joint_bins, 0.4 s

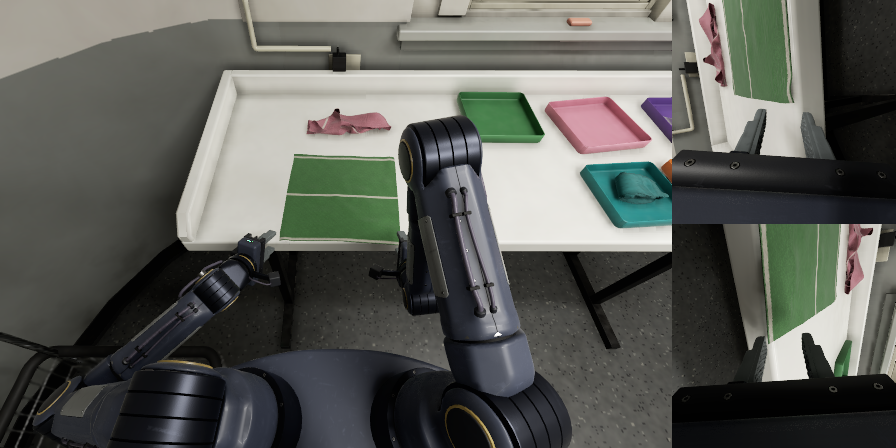R joints -20 70 -25 133 5 -75 -83, 464 -169 30, 86 2 -52, 52 1 86, 39. L joints 87 108 68 131 -163 50 -53, 465 174 32, 80 -29 -52, -49 17 -86, 39. Torso joints 597. Base. Head 0 56. Camera 43 1 749, 56 0 -83, 0 -100 0

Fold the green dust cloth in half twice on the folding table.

122 112 128 125 131 174 125 118 96 135 137 127 126 189 155 119 128 128 128 128 128 128
